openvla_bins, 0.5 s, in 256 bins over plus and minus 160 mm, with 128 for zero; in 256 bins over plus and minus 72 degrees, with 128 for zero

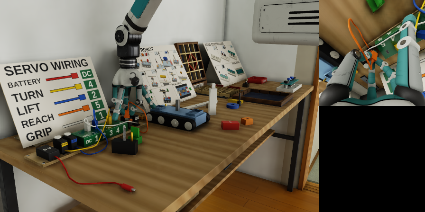R -107 17 995, -2 97 23, -82 -15 56, 11, tips 0 -14 146, 100 -33 140, 8 13 146, -7 9 145, -100 -33 140. Base. Camera 342, 0 -97 -26

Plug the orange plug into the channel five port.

125 116 122 129 129 128 1 128 145 116 127 128 128 119 117 119 137 116 118 129 128 129 128 128 128
